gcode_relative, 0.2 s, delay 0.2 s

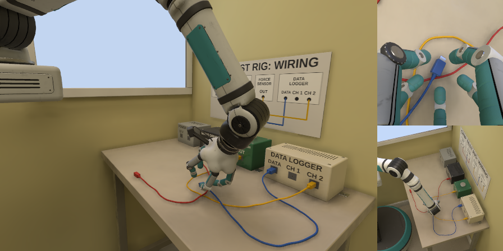R 488 -258 53, 11 62 -78, 90 -40 -19, 51, tips 0 -33 146, 31 -10 147, 20 27 147, -20 27 147, -32 -10 147. Camera 100 -670 315, 61 77 -20, 79 -62 1

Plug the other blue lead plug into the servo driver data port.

G91 G1 X0.0 Y0.1 Z0.0 A0.0 B0.0 C0.0 S50.7
